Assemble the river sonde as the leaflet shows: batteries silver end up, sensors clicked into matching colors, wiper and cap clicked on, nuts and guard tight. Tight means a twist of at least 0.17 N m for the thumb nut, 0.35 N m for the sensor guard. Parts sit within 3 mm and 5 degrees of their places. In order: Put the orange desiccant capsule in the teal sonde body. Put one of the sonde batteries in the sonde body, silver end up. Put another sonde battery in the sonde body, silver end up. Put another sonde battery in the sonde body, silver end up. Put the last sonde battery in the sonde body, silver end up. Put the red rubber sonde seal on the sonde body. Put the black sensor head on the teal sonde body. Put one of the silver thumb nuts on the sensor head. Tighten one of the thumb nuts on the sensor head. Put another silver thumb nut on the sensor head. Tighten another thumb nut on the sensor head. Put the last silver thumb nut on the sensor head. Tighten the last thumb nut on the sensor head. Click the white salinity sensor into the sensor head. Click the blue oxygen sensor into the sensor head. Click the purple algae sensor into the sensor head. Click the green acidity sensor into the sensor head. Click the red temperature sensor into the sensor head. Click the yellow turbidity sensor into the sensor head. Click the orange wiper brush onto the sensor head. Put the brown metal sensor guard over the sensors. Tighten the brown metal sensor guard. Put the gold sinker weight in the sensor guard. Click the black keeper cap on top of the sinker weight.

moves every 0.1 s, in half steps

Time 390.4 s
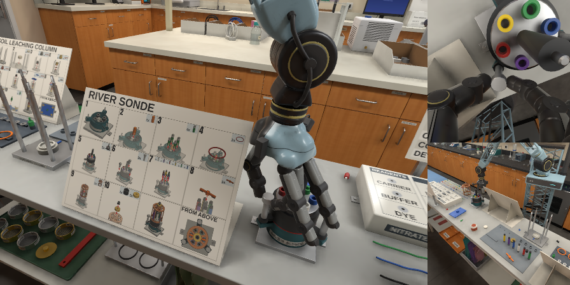C530 R536583350500600500564500423019t500478676i530619662m500520678r470614666e466421347

R500500500500542500500i500492506r500496503
R500500500500568500500i500492506r500498501
R498500499500578500500i500492505
R498500499500580500500i500492505r500498501
R500500500500580500500i500492505r500495503
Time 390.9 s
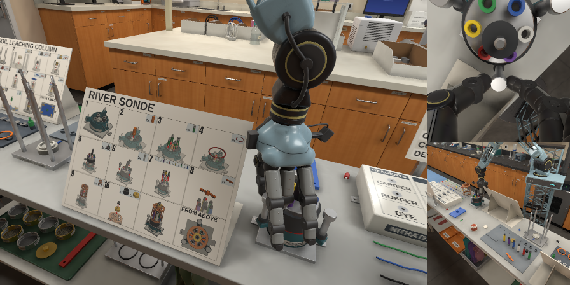C530 R536583350500600500513500401019t500478675i530607670m500520678r470608670e462424354

R500498500500580500500i500492504r500494503
R498498499500580500500
R498500499500566500500i500496502r500496502
R500500500500536500500i500495502r500495503
hold
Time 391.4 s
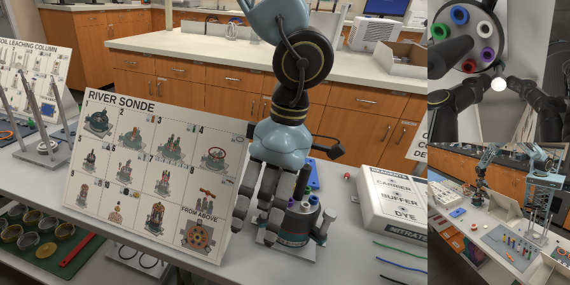C530 R536583350500600500456500410019t500478675i530599675m500520678r470601673e458429362

hold
Rt500511496m500483493r500499500
Rt500505499i500501500m500493498r500501500
Rt500499500m500500501r500502499
Rm500501500
Rt500499500
Rm500500499
Rt500498500m500502500
Rt500497500m500503500
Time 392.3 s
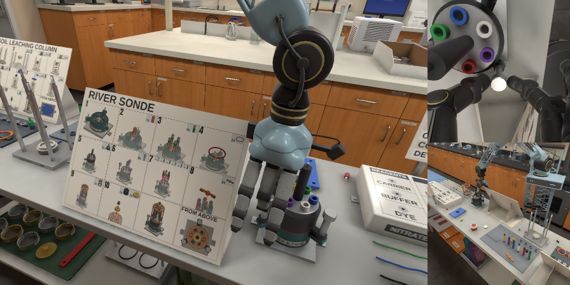C530 R536583350500600500455500411025t500475676i530596676m500523678r470599675e458429362

hold
Ri500511494r500509495
R500498500500498500500i500517490r500515491
R498498499500470500500i500521486r500519487
R498500499500432500500i500516489r500515489
